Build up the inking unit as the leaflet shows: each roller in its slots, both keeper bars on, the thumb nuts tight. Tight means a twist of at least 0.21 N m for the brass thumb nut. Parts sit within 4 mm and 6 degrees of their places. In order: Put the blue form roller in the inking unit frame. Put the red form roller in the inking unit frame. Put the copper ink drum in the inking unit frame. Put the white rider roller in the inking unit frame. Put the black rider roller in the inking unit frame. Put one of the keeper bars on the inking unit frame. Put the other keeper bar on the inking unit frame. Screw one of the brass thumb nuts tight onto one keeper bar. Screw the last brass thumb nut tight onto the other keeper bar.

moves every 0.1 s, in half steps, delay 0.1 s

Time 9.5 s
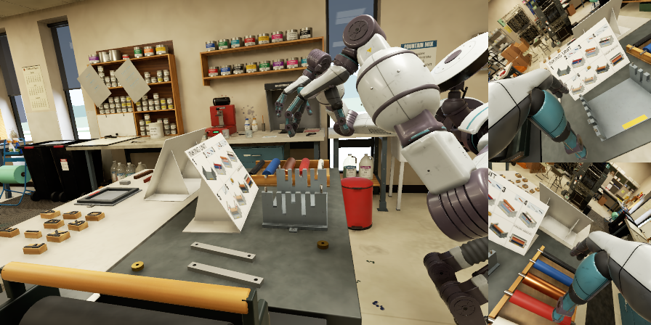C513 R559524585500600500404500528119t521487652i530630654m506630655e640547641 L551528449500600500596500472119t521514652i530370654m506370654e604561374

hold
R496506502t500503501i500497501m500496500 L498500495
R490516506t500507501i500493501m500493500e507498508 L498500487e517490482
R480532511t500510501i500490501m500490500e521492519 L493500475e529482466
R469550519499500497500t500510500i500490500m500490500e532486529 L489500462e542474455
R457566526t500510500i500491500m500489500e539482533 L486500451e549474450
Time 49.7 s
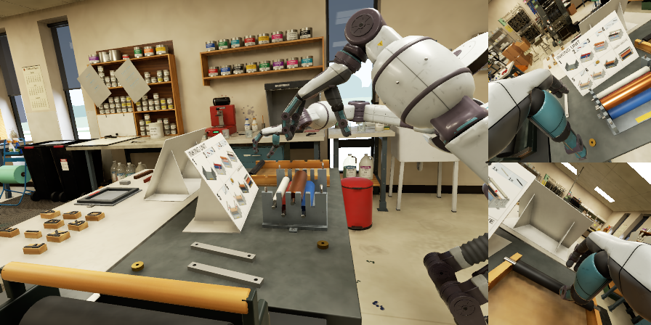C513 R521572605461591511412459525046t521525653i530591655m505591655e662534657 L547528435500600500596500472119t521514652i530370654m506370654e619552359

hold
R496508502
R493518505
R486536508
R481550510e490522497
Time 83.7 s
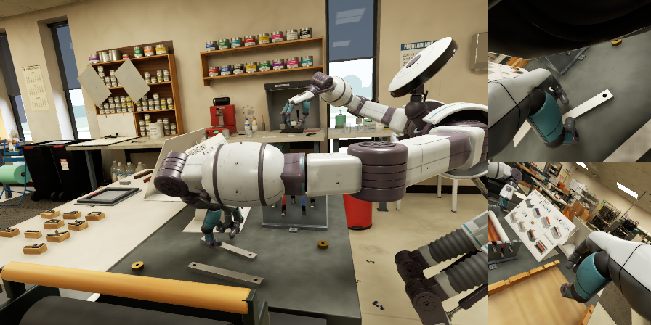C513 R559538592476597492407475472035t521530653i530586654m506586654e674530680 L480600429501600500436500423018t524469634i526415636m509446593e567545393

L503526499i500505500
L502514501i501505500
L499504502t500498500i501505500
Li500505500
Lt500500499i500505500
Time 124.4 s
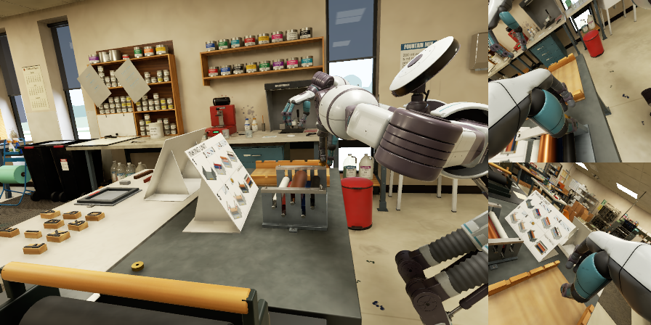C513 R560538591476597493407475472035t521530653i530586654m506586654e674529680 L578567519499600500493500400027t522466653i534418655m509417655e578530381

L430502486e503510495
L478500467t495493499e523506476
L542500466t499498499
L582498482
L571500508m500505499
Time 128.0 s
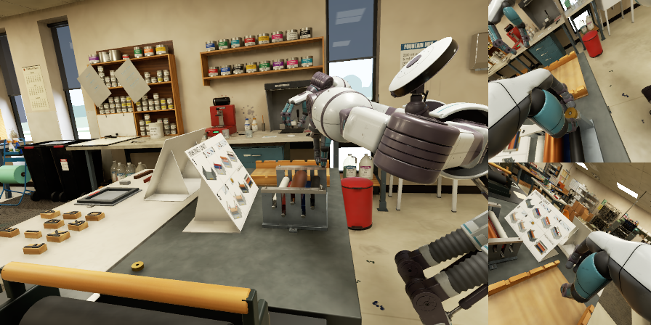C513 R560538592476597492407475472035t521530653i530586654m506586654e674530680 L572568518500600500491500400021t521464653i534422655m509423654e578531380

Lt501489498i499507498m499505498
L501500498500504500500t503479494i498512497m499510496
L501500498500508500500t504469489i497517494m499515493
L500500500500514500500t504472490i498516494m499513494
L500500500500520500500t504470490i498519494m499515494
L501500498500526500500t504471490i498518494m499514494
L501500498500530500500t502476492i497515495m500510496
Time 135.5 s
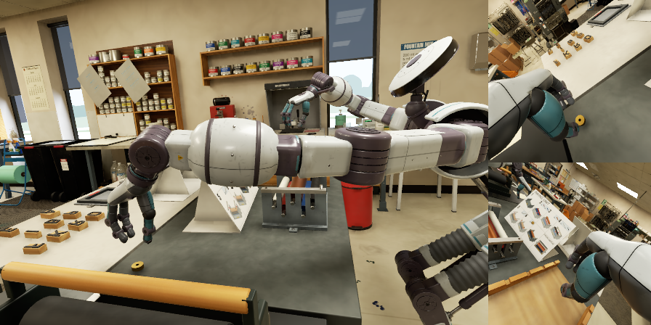C513 R559538591476597493407475472035t521530653i530586654m506586654e674529680 L425582412501600501593499464042t521473653i534411654m509411654e560539404

L489508499
hold
L499500502499500502500
hold
hold
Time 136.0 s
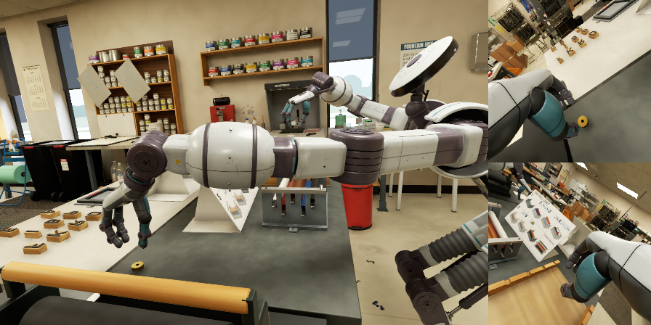C513 R560538591476597492407475472035t521530653i530586654m506586654e674529680 L424583411500600500594500466042t521473653i534411654m509411654e559539405

hold
hold
L499500502
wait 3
L501510503
L502524504500498500500
L503546502
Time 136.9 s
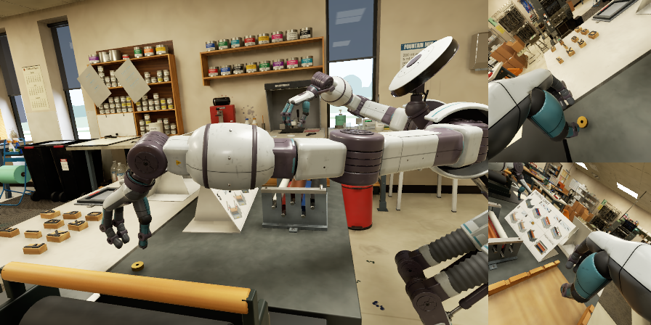C513 R560538592476597492407475472035t521530653i530586654m506586654e674529680 L424584412500600500594500466042t521473653i534411654m509411654e559539405

L504560500
L503558499
L501548498t500498500i500501500
L500534500t500495500i500505500m500504500
L500524500
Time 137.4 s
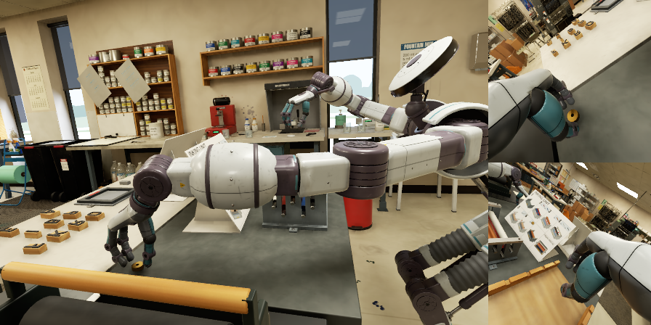C513 R560538591476597492407475472035t521530653i530586654m506586654e674529680 L425597412500600500594500467041t521472653i534411654m509411654e561546402

L499512502t500496500i500505500e503498499
Lt500497500i500505500m500504500
L500502500i500505500
Lt500497500i500505500m500504500
Lt500496500i500505500m500504501
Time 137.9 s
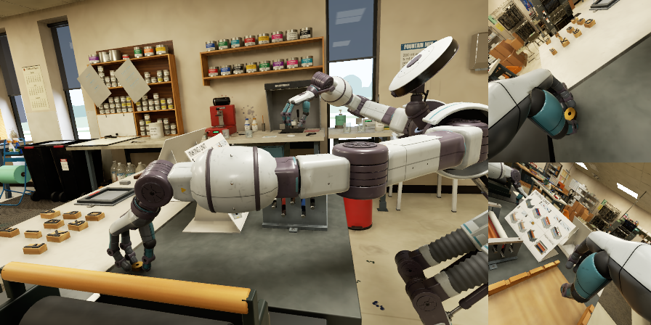C513 R560538591476597492407475472035t521530653i530586654m506586654e674529680 L425599412500600500594500467028t521468653i534420655m509418654e561546402

Li500505500m500504501
Lt500496500i500505500m500504500
Lt500501500i500500499m500505500
Li500499500m500502500
Lt500494499i499504499m500502499
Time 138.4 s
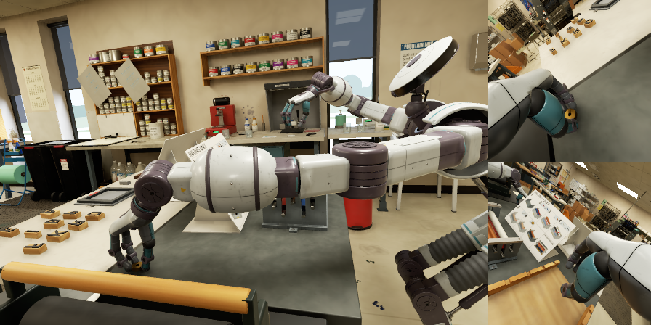C513 R560538591476597492407475472035t521530653i530586654m506586654e674529680 L424599412500600500594500467023t521466653i534424654m509423655e561546402

Lt501487497i499507498m500504497
Lt501482496i499509498m500506497
L500500500
L500490500
L502474501t502485496
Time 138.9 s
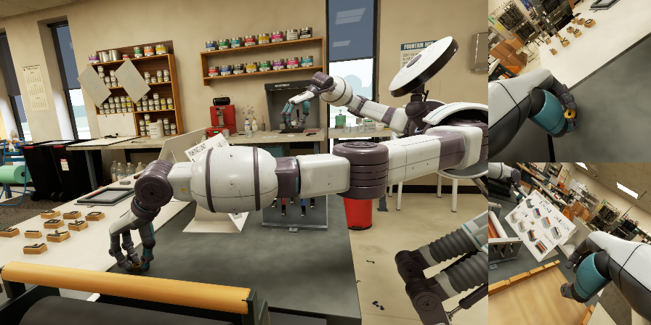C513 R560538591476597492407475472035t521530653i530586654m506586654e674529680 L425599412500600500594500467019t521464653i534425655m509423654e561546402

L523454504500506500500t502486496i498508497m500507497
L551442508500514500500
L581442511500522500500
L600450515500528500500e574486406
L608456516501530498500e574492413
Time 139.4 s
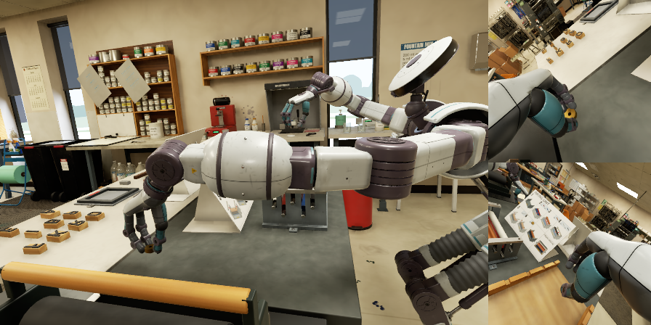C513 R560538591476597492407475472035t521530653i530586654m506586654e674529680 L437587414499600499590500456019t521464653i534426655m509423654e569543390

L609458518502532497500e572492426
L606456519504532498500
L609458518502532497500
L609454518502530497500
L609456518502530497500
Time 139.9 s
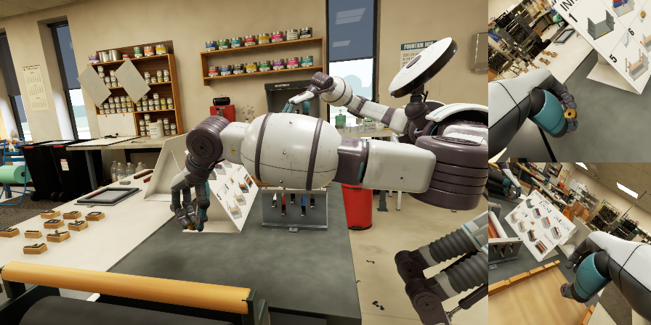C513 R560538591476597492407475472035t521530653i530586654m506586654e674530680 L468575420498600499573500431019t521464653i534426655m509423654e591541368

L607458517502532497500e555498460
L607458517502532497500e552496465
L608458520502532497500e550498469
L609462523502532497500
L608468529502532497500
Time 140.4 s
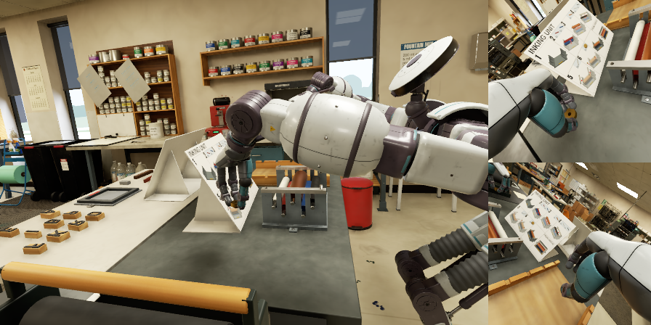C513 R560538591476597492407475472035t521530653i530586654m506586654e674529680 L496564425498600499551501414019t521464653i534426655m509423654e606542358

L608476533502532497500
L605484541500532496500
L605490546500532496500
L605496550502532497500
L603498554502532497500
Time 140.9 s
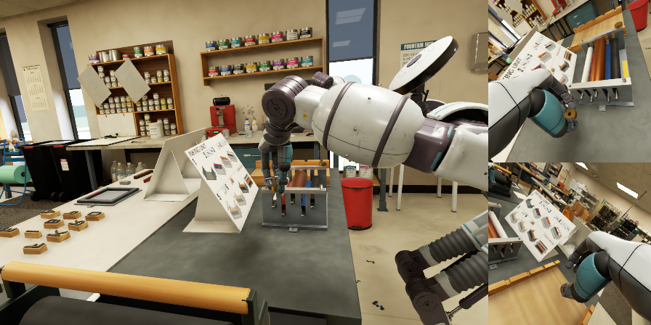C513 R560538591476597492407475472035t521530653i530586654m506586654e674529680 L521561434498600499527500404019t521464653i534426655m509423654e614543353

L603500554502530497500
L602500556501530498500
L595500552501530498500
L584502546500526496500
L557510530500520496500
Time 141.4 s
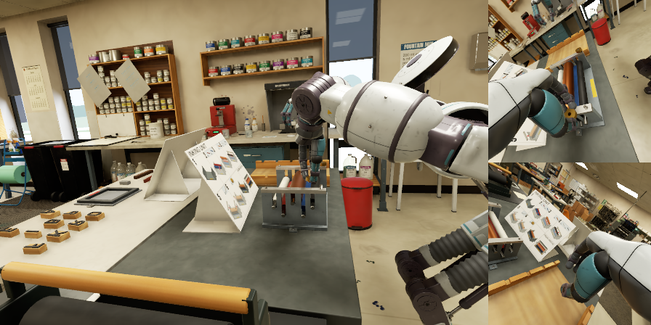C513 R560538591476597492407475472035t521530653i530586654m506586654e674529680 L547561448498600500501500400019t521464653i534426655m509423654e620544350

L528516516502514497500
L509512505
hold
L502500501
L502500501
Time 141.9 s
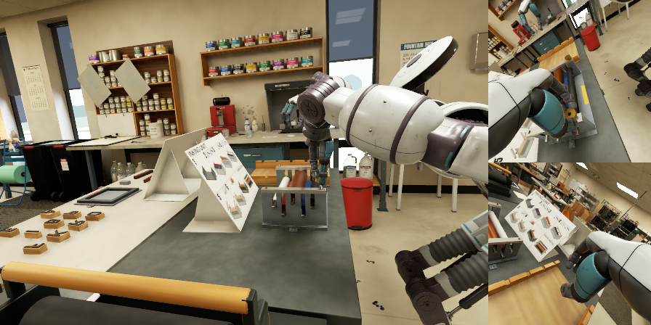C513 R560538591476597492407475472035t521530653i530586654m506586654e674529680 L553563451500600500493500400019t521464653i534426655m509423654e621545350

hold
Lt502485496m499506498
hold
L499500497
hold
hold
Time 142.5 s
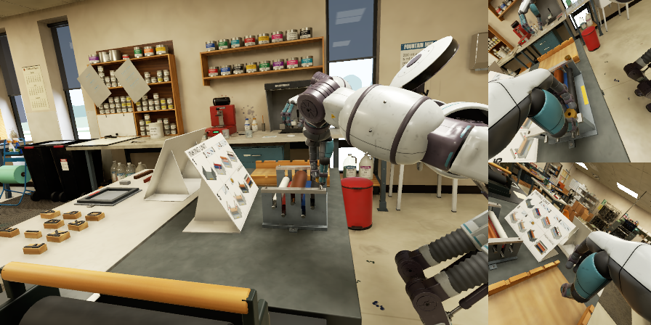C513 R560538591476597492407475472035t521530653i530586654m506586654e674529680 L553563451500600500493500400019t521464653i534426655m508423654e621545350

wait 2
L503500499499500502500
L503502499
L503506499
L500508500
L500510500
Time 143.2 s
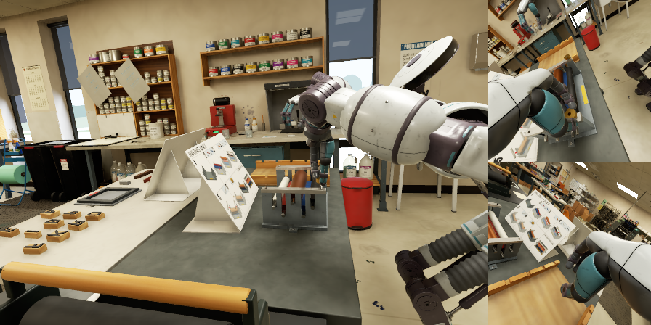C513 R560538591476597492407475472035t521530653i530586654m506586654e674529680 L553564450499600500493500400019t521464653i534426655m508423654e622545350

L500508500
L500508500
L500508500
L500510500
hold
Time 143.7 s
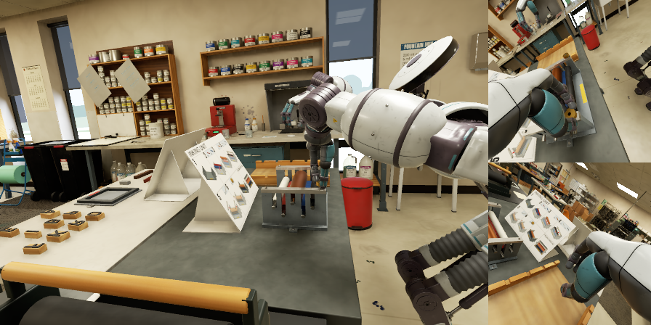C513 R560538591476597492407475472035t521530653i530586654m506586654e674529680 L553566450499600500493500400019t521463653i534425655m508423654e623545350

L500502500
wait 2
L498504499498500499500t501493498i499504499m500503499
Lt500501500i500501500m500501500
L497504498i500499500m500499500
hold
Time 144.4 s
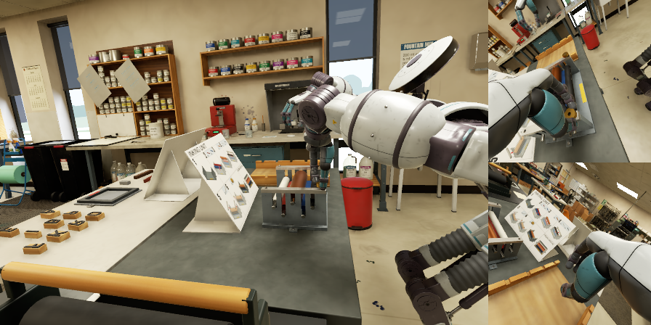C513 R560538592476597492407475472035t521530653i530586654m506586654e674529680 L553567451500600500493500400021t521465653i534425655m508423654e623545350

L498504499t500501500i500499500m500499500
L495502497t500499500i500501500
L477502492t500503500i499498500m500497500
L468502484t500502500i499499499
L512502484500500500500t500501500
